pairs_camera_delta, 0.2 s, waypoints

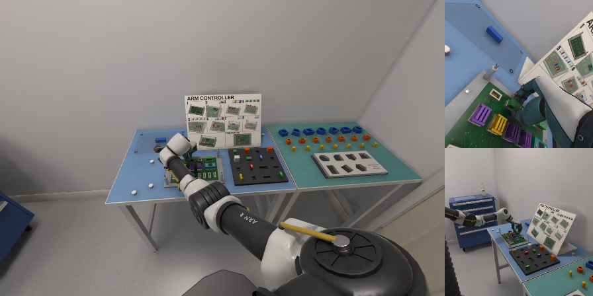R -173 52 891, 10 71 70, -10 -69 71, 12, tips 14 32 124, 24 59 126, 6 59 125, -10 43 56, -22 41 51. Base. Head -36 40. Camera 687, 3 -74 -68

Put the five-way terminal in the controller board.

position x=+0 y=+0 z=+0 grip=+7 thumb thumb_x=+0 thumb_y=-6 thumb_z=+0 index index_x=-1 index_y=+6 index_z=+0 middle middle_x=-1 middle_y=+5 middle_z=+0 ring ring_x=+0 ring_y=+0 ring_z=+0 little little_x=+0 little_y=+0 little_z=+0 | base forward=+0 left=+0 turn_left=+0.0
